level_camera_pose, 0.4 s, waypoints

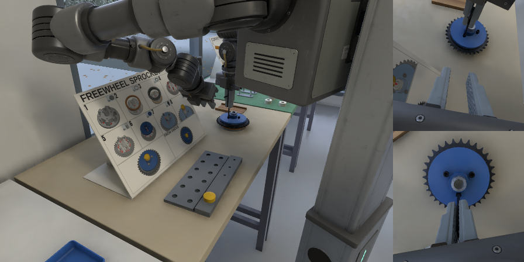R 129 379 979, 1 100 1, 71 0 -71, 5. L 40 328 849, 37 71 61, 86 0 -52, 24. Base. Camera 1358, 0 45 89, 100 0 0
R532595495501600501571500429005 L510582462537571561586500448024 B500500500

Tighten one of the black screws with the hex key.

R532595495501600500481500402000 L510582462537571560586499448024
